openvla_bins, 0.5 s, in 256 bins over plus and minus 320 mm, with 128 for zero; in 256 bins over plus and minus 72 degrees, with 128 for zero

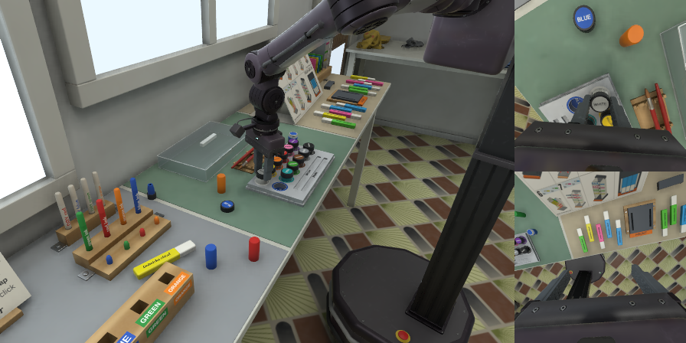R 389 -518 1204, -4 85 52, 55 -42 72, 110. L 15 2 924, -4 85 52, -55 -45 70, 34. Base. Camera 529, 4 -85 -52

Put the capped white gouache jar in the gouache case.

128 128 128 128 128 128 255 128 130 129 128 128 128 113 128 128 128
